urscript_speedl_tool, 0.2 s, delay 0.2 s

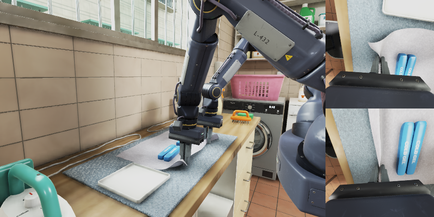R 202 292 847, -3 100 2, -86 -3 52, 6. L 79 292 642, -2 100 2, -86 -3 52, 5. Base. Camera 305, 0 17 99, 100 -1 0

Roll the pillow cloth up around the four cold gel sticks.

speedl(in_tool([-0.001, 0.005, 0.000, 0.00, 0.00, 0.00]), a=5) # right
rq_move(252) # right
speedl(in_tool([-0.004, 0.004, 0.000, 0.00, 0.00, 0.00]), a=5) # left
rq_move(254) # left
set_base([0.000, 0.000, 0.00])
